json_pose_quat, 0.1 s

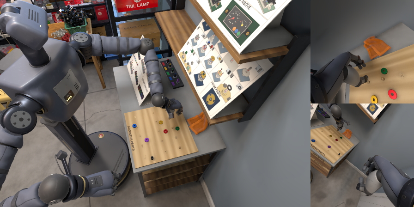R 441 -300 352, 0 0 -100, 76 64 0, 11, tips 17 28 107, 17 66 108, 6 43 74, -10 40 66, -21 39 60. L 573 228 102, 2 0 -100, -69 -73 -2, 28, tips 15 -26 125, 24 -68 126, 7 -68 126, -10 -40 66, -22 -39 60. Base. Camera 662 -400 1082, -19 55 -81, 95 31 -1
{"right": {"position": [0.441, -0.300, 0.352], "rotation": [0.000, -0.422, -0.907, -0.001], "gripper": 0.011, "thumb": [0.017, 0.028, 0.107], "index": [0.017, 0.066, 0.108], "middle": [0.006, 0.043, 0.074], "ring": [-0.010, 0.040, 0.066], "little": [-0.021, 0.039, 0.060]}, "left": {"position": [0.573, 0.228, 0.102], "rotation": [0.005, -0.929, 0.369, -0.007], "gripper": 0.028, "thumb": [0.015, -0.026, 0.125], "index": [0.024, -0.068, 0.126], "middle": [0.007, -0.068, 0.126], "ring": [-0.010, -0.040, 0.066], "little": [-0.022, -0.039, 0.060]}, "base": [0.000, 0.000, 0.000]}

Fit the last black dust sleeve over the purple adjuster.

{"right": {"gripper": 0.012, "middle": [0.006, 0.043, 0.073], "little": [-0.021, 0.039, 0.059]}, "left": {"position": [0.561, 0.168, 0.103], "rotation": [0.003, -0.907, 0.421, -0.006], "gripper": 0.027, "ring": [-0.010, -0.040, 0.065], "little": [-0.021, -0.039, 0.060]}}
